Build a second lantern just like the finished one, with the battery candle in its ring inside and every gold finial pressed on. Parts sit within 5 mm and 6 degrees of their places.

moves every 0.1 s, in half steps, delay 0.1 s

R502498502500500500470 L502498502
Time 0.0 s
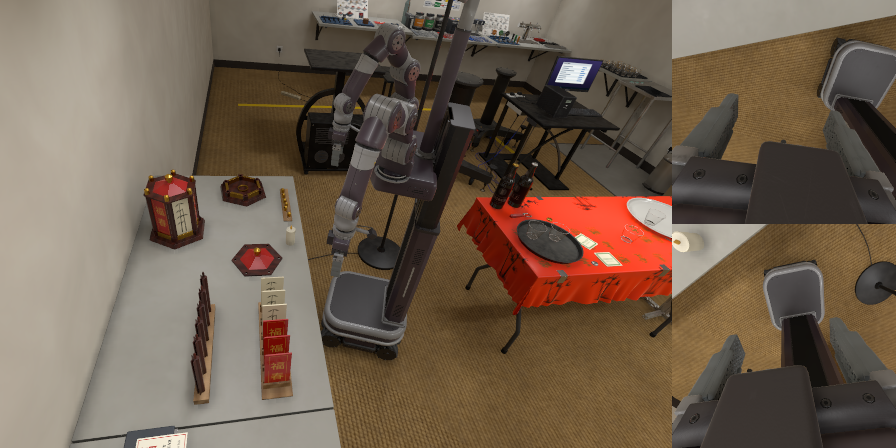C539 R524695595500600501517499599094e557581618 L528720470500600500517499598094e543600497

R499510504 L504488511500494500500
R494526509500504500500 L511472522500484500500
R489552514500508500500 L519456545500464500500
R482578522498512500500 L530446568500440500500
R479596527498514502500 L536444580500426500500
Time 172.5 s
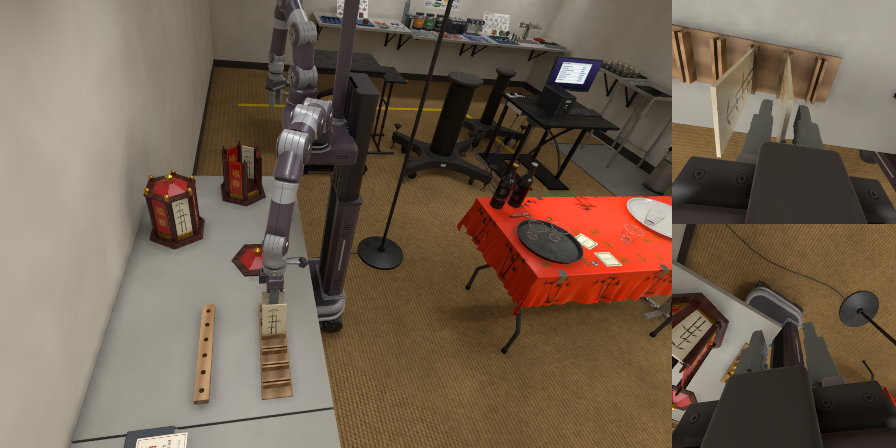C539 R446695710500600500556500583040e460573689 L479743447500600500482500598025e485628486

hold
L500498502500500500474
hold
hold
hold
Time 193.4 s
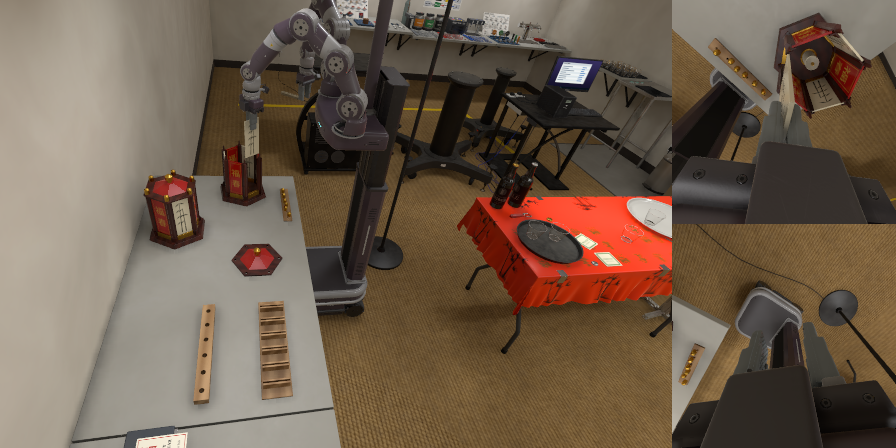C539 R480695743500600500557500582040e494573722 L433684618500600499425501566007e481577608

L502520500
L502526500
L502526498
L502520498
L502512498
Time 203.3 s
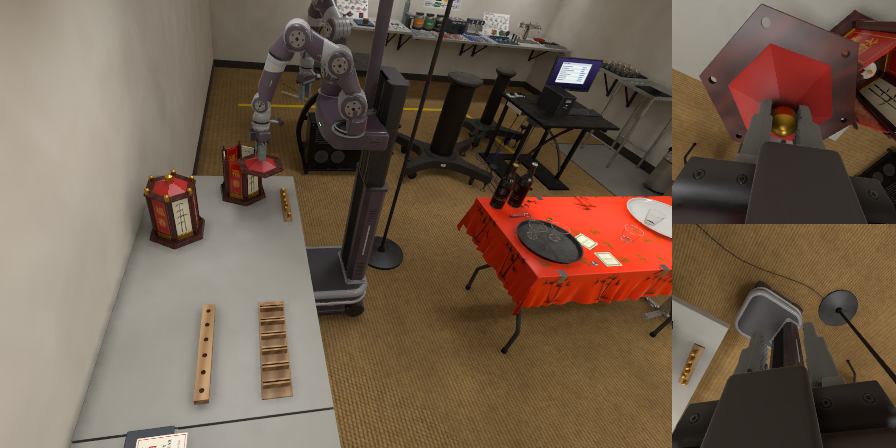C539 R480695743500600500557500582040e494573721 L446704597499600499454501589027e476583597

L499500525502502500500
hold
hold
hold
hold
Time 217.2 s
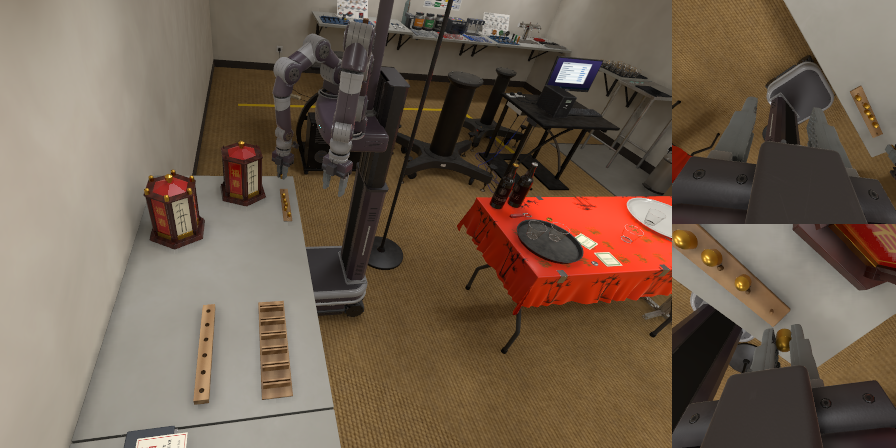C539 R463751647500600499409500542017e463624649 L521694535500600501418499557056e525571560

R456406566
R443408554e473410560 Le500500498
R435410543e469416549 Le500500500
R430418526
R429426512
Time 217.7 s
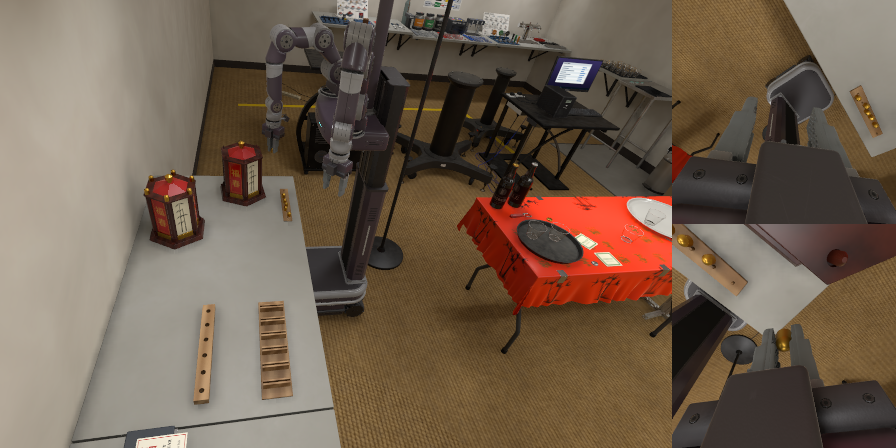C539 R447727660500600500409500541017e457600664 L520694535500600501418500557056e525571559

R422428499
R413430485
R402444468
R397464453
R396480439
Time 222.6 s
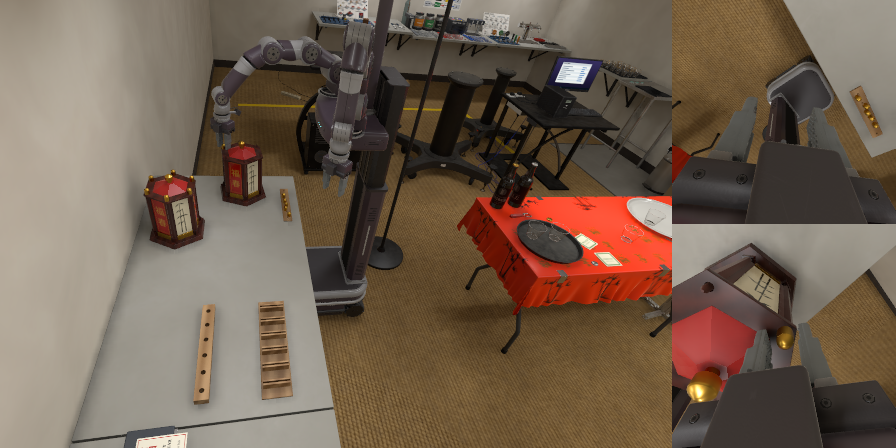C539 R399716636500600500409500542032e447612658 L520694535500600501418500557056e525571560

R522428500
R545436501
R572456504
R601476506
R620492511
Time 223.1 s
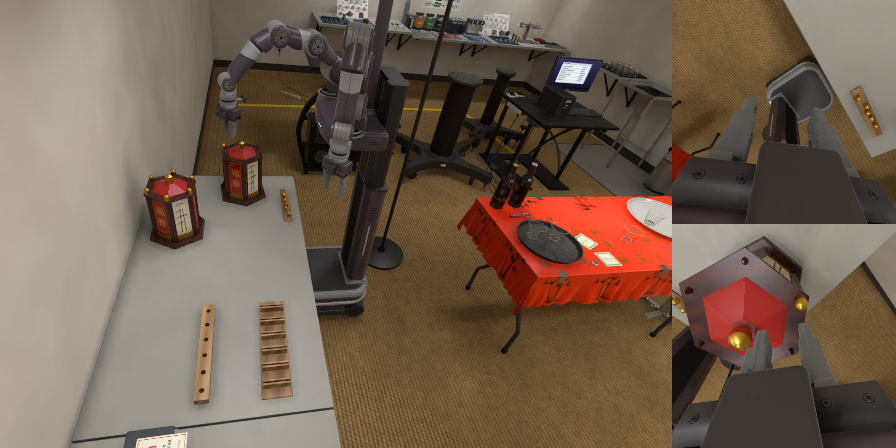C539 R411703636499600500409499542032e457594659 L520694535500600501418500557056e525571560

R629508513
R631520513
R624540506
R616558499
R608572489
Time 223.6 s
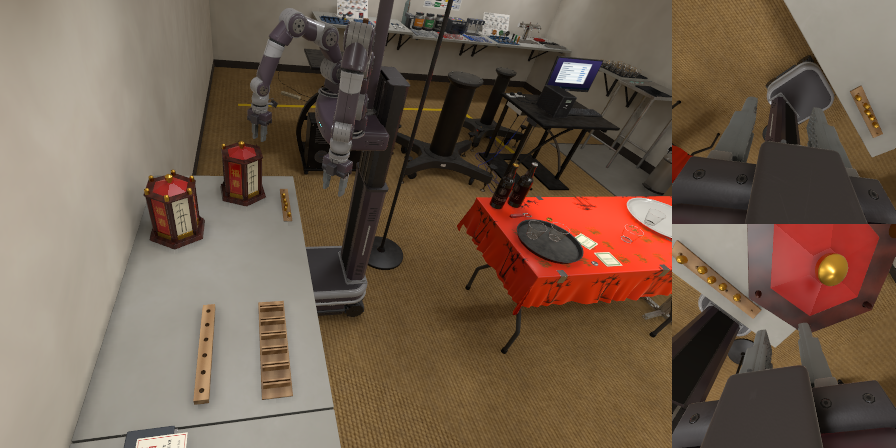C539 R444709638499600500409499542032e469589654 L521694535500600500418500557056e525571560

R598582479
R580596472
R561606470
R540618476e512612457 Le500500498
R525624483
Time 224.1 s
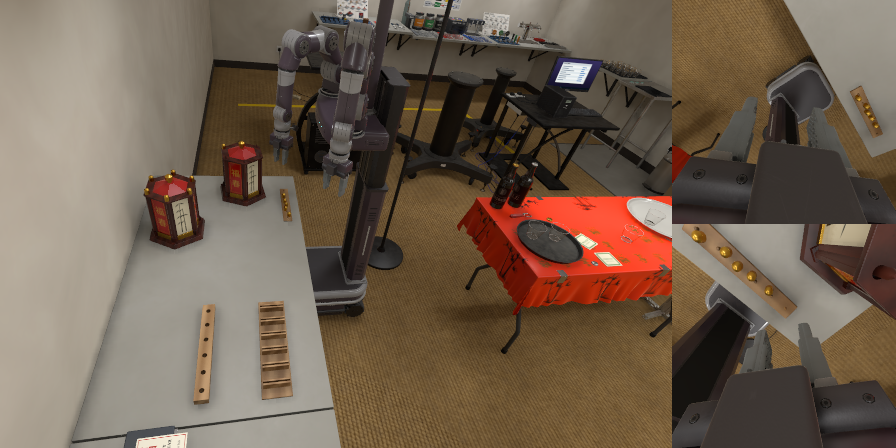C539 R465734630500600501409500542032e473612639 L521694535500600500418500557056e525571560

R516620491
R509610494
R506584499
R504554499
R504526501e526534529 Le499500496
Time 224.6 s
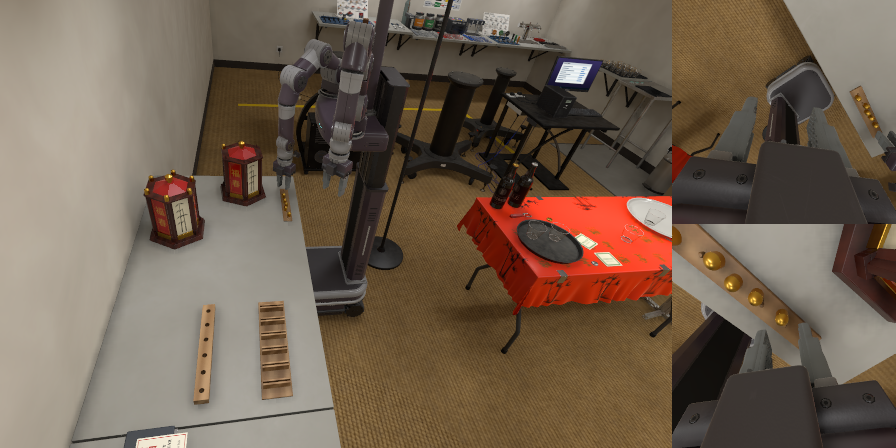C539 R468762628500600501409500542032e473637634 L520694535500600500418500557056e525571560

hold
hold
R500500502
hold
hold
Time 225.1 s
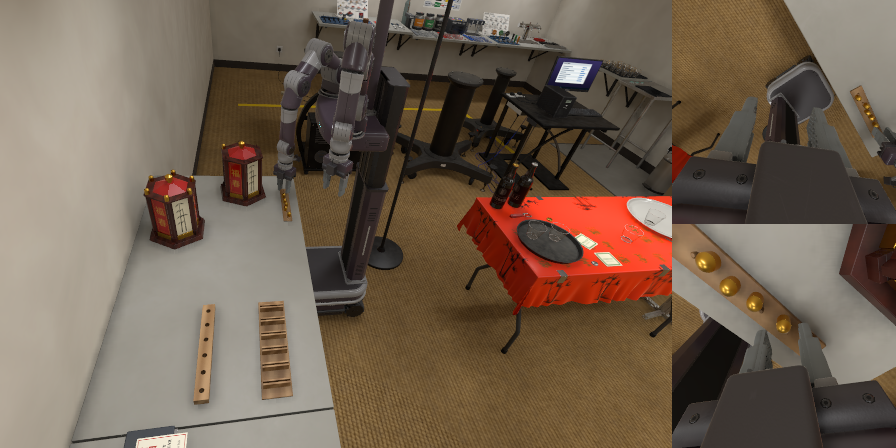C539 R469764628500600500409500542032e476638638 L521694535500600500418500557056e525571559

hold
hold
R502516502
R502532502e508536509 Le499500496
R502536502
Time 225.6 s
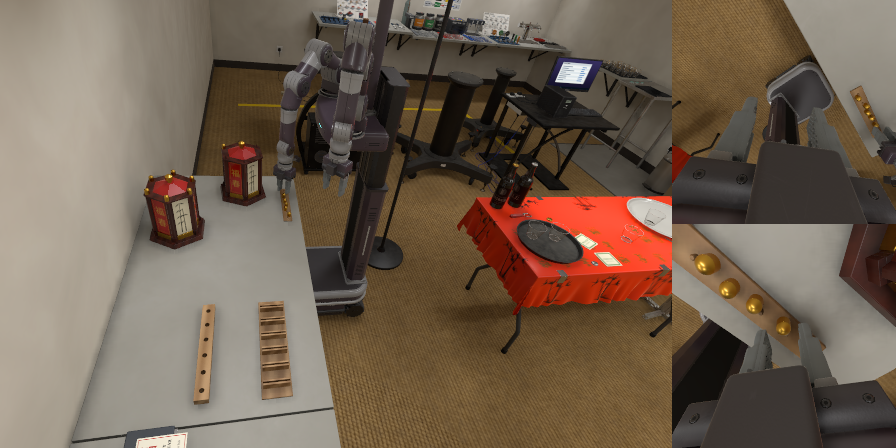C539 R469767628500600500409500542032e477642639 L521694535500600500418500557056e525571559

R502528502
R502516502
hold
hold
R500500502500500500468
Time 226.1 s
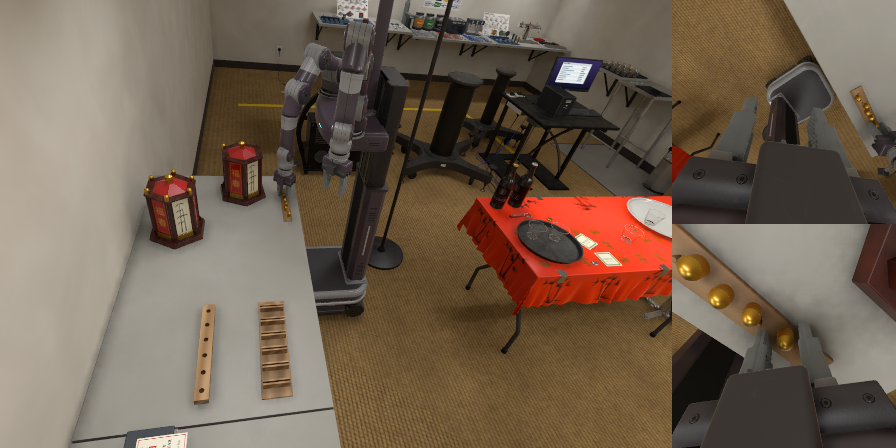C539 R469772628500600500409500542032e477647639 L521694535500600500418500557056e525571559

hold
hold
R500498502
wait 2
R500482502
R500460500
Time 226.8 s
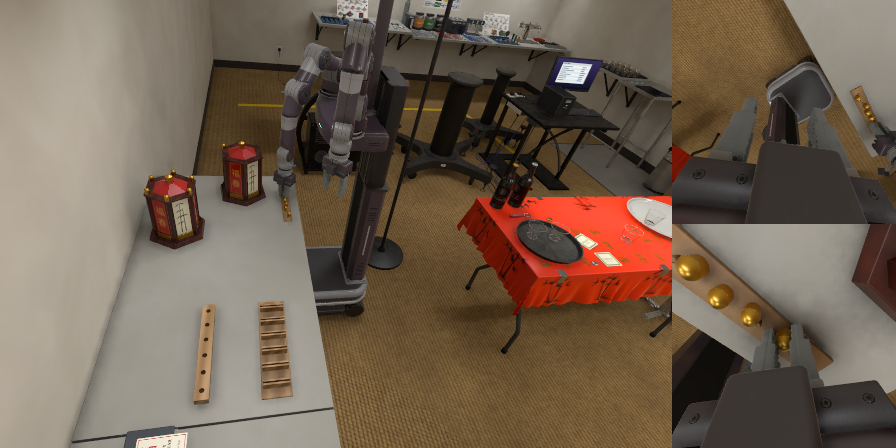C539 R469772628500600500409500542017e477645639 L520694535500600500418500557056e525571559

R499438496
R498420490
R492400481
R486386470
R478384462
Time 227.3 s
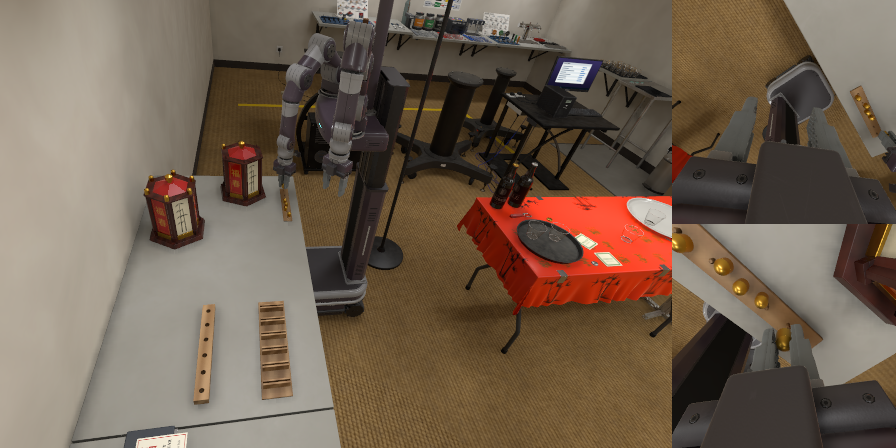C539 R467751624499600500409500542017e479623640 L521694535500600501418500557056e525571559

R469388457
R453392458
R438398465
R422406477500500498500
R408418488
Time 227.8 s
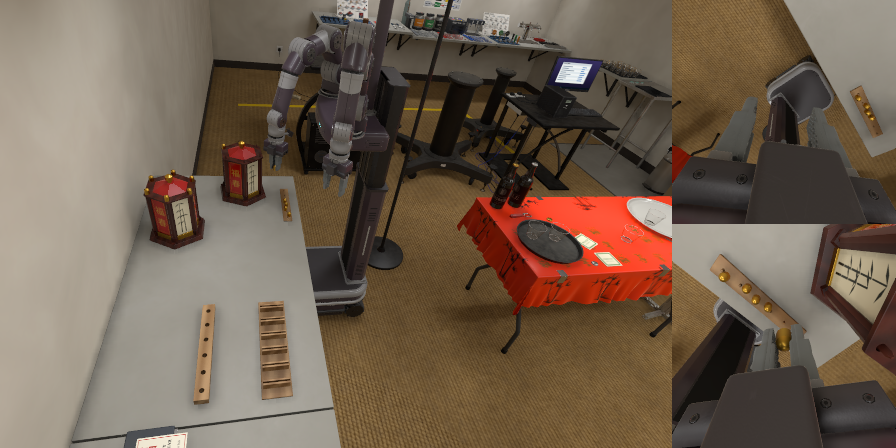C539 R455722614500600500409500541017e477604644 L521694535500600501418500557056e525571559

R394438501
R384460511502500500500
R377478516
R375488519
R387496516
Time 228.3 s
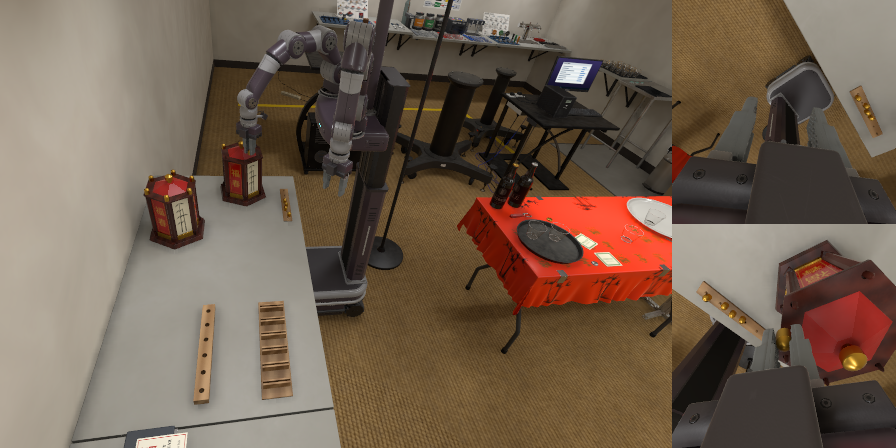C539 R425710615502600500409501542017e462608648 L520694535500600500418500557056e525571559

R408500508501500504500
R435504503e464532495 Le500498498
R462506502e474516493 Le500502502
R484504501500500502500
hold
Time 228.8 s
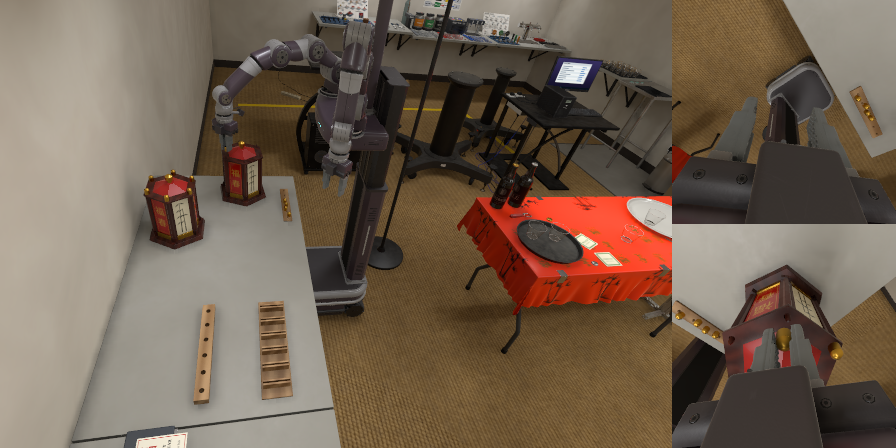C539 R406711616501600501409500542017e453616648 L520694535500600501418500557056e525571559

hold
hold
R500514502
R500528502498500500500
R500530502
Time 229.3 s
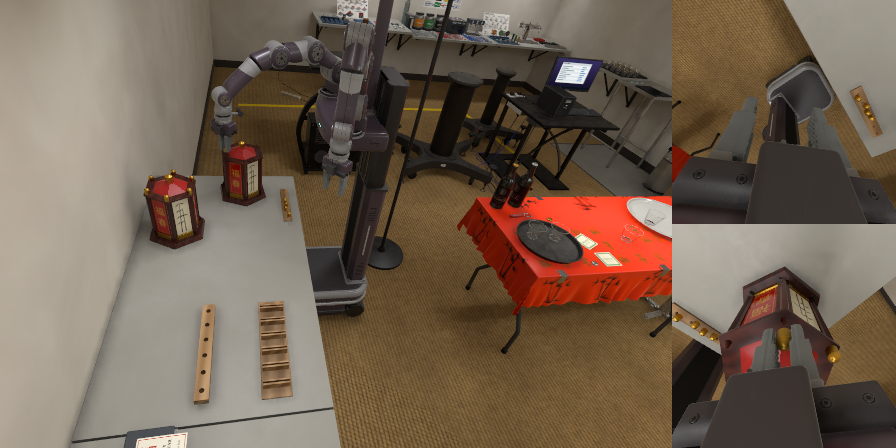C539 R406713616501600501409500542017e453618648 L520694535500600500418500557056e525571559

R503526504
R503522504
R502520502
R502518502
R505520503
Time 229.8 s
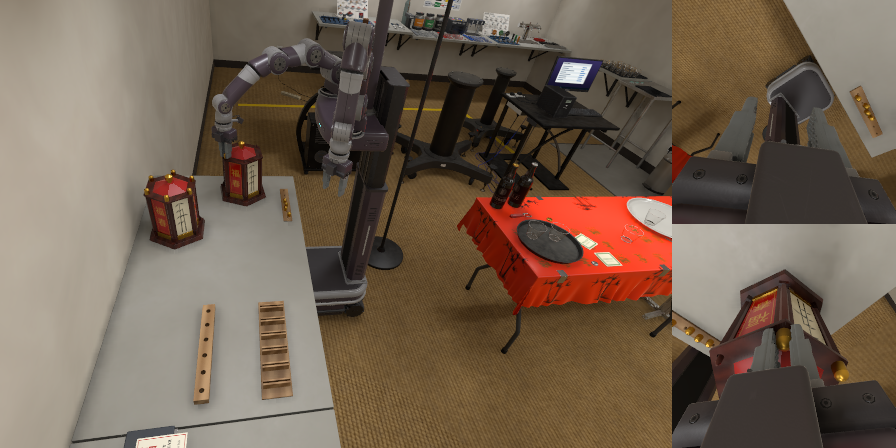C539 R405719615500600500409500542017e452622647 L520694535500600500418500557056e525571559

R505520505
hold
hold
hold
hold
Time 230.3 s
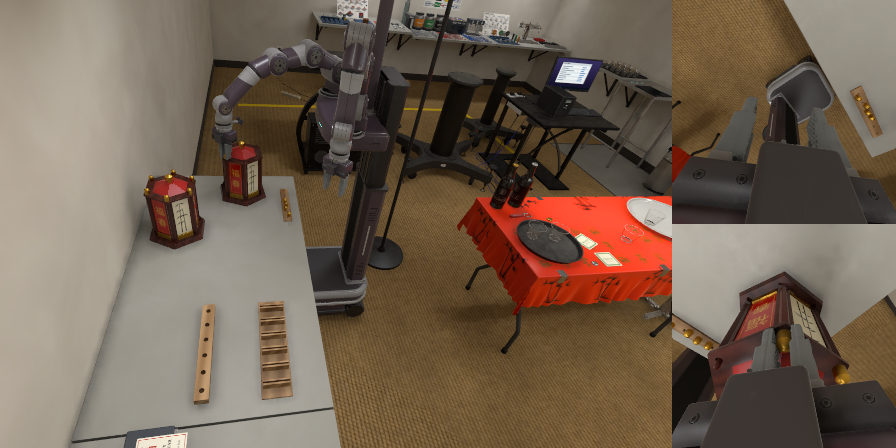C539 R405720615500600500409500541017e452623647 L521694535500600500418500557056e525571559

R505508505
R505502505
R503496504
R503490504
hold
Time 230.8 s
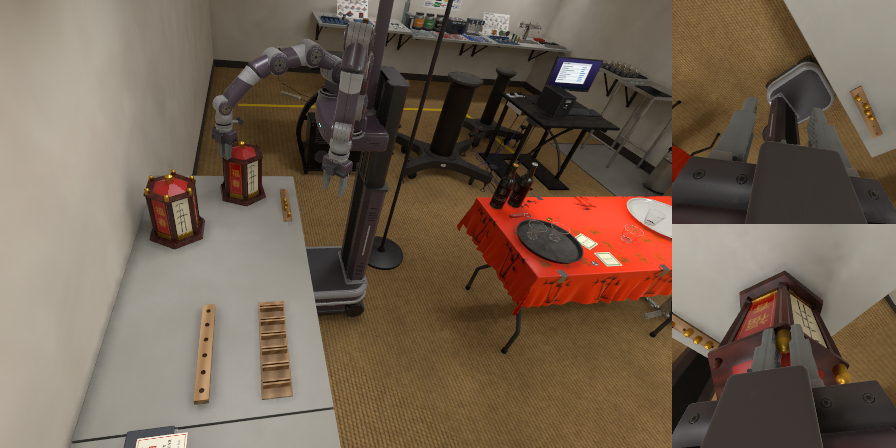C539 R405720616500600501409500542016e452622647 L520694535500600501418500557056e525571559

hold
hold
hold
R502498502
R502502502500500500515
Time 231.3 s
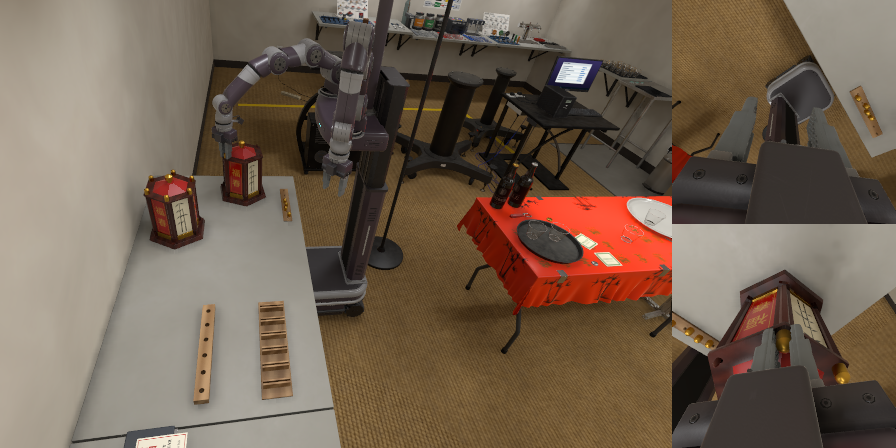C539 R405720616500600501409500542016e452622647 L520694535500600500418500557056e525571559

hold
hold
hold
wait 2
R503482504
R509464502
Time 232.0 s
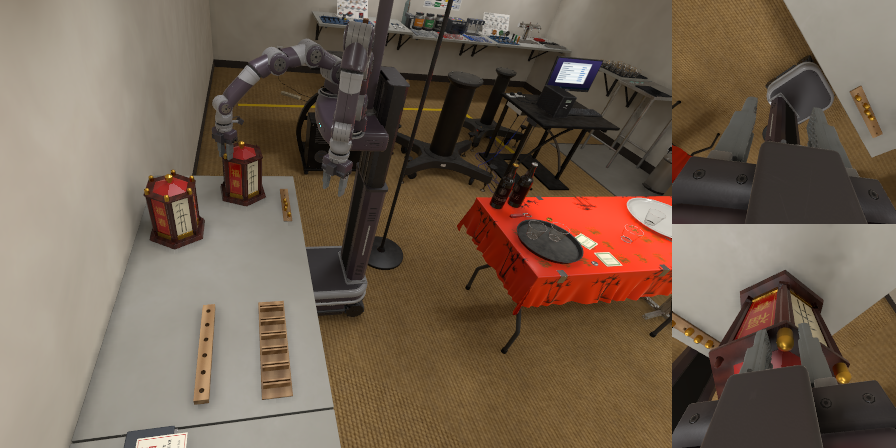C539 R406720616500600501409500542031e452621647 L520694535500600501418500557056e525571559

R523456502500498500500
R543458500500496500500
R574468493500490500500
R604486488500486498500
R617500485500482498500
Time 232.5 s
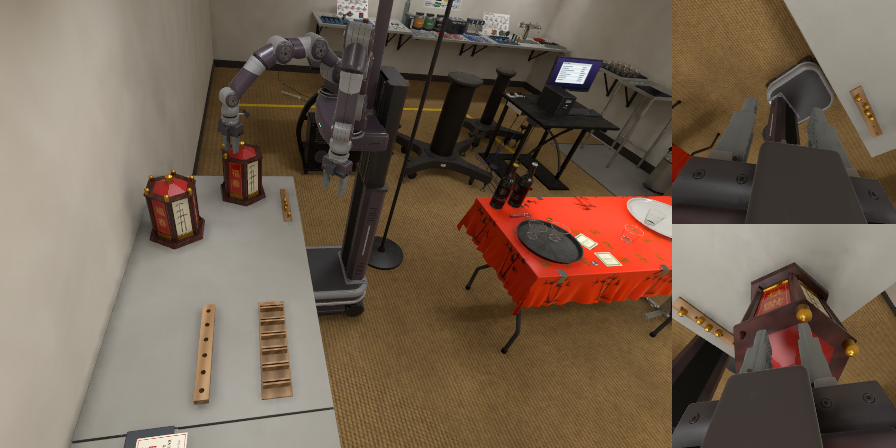C539 R418710614499600500407499537031e461606647 L520694535500600501418500557056e525571559

R621510482500480498500
R619522485500480498500
R614536490500480498500
R597562495500482498500
R576584501500486500500
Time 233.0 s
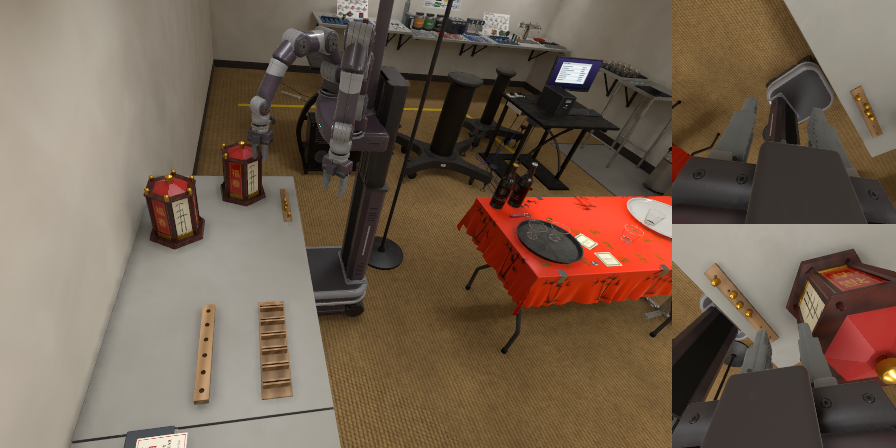C539 R448717610500600500402500520031e475603640 L521694535500600501418500557056e525571559

R561600508500490500500
R552608514500492498500
R549610519498492498500
R547610523498494500500
R542604526498496500500
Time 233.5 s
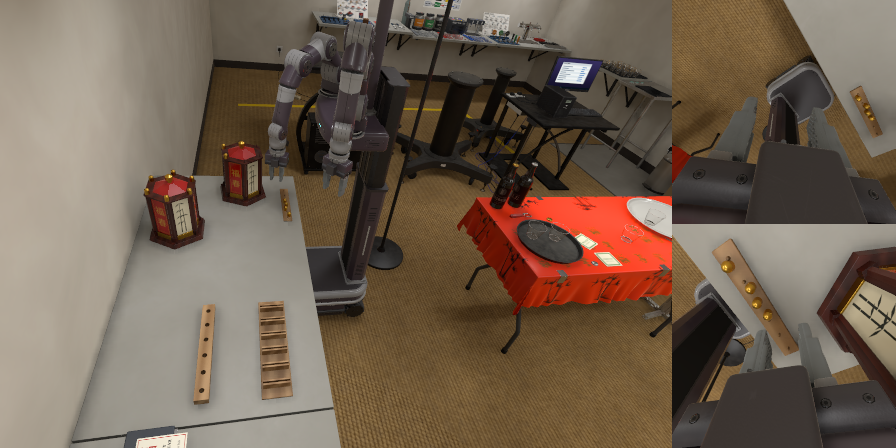C539 R463745613500600500401500511031e477624632 L520694535500600500418500557056e525571559

R538594525498496500500
R527570521498496500500
R517546515
R508522509
R503506504
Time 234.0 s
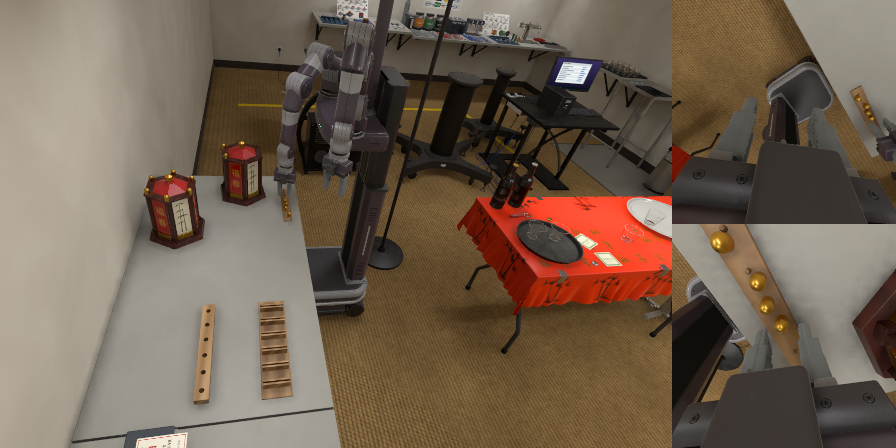C539 R471764618500600500400500508031e478639631 L521694535500600500418500557056e525571559

hold
hold
R502516502500488500500
R502532502500478500500
R502536502500476500500
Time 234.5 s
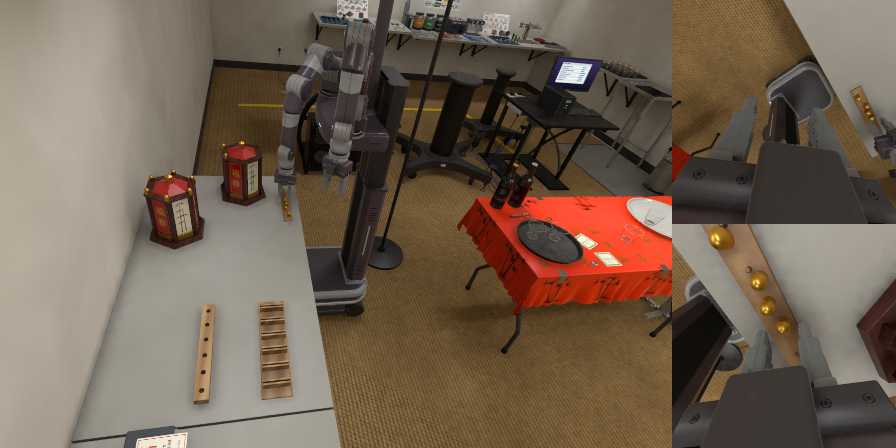C539 R471767618500600500400500502031e479643631 L521694535500600500418500557056e525571559

R502530500498480500500
R500518502498488502500
R500504502
R500498502500500500500
R500498502500500500468
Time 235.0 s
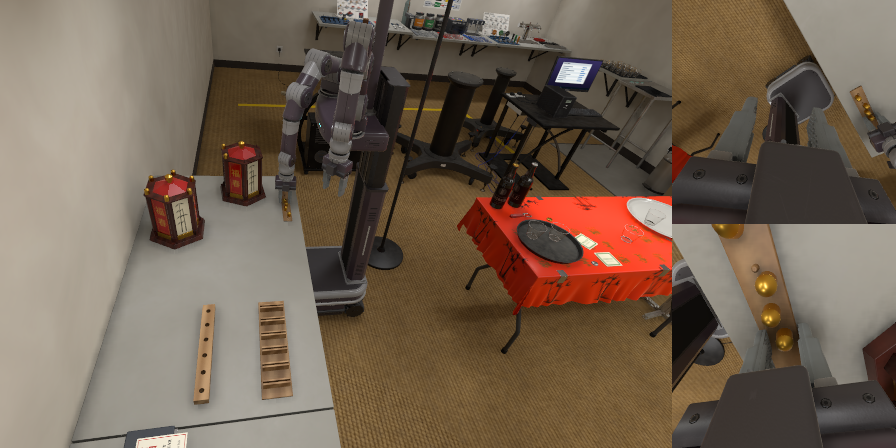C539 R471773618500600500400500490031e479647631 L520694535500600500418500557056e525571559

hold
hold
hold
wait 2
R500480502
R498458502
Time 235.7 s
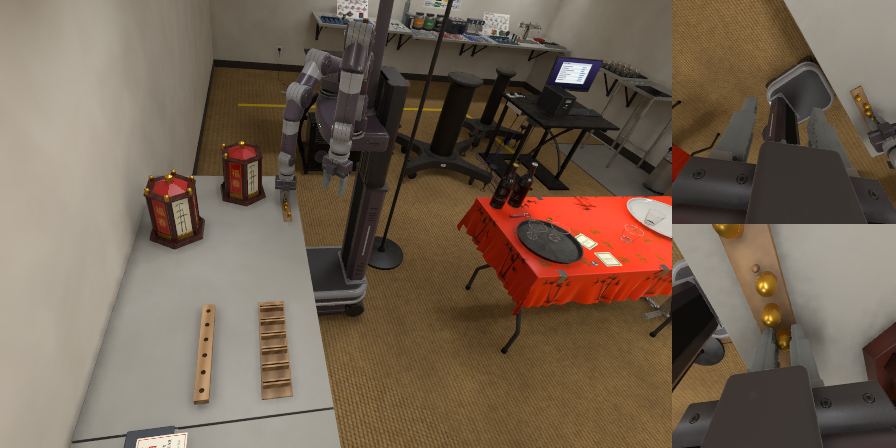C539 R471772618500600500400500490017e479645631 L521694535500600500418500557056e525571559

R494434501
R487412498
R473394499
R461384498
R453378497
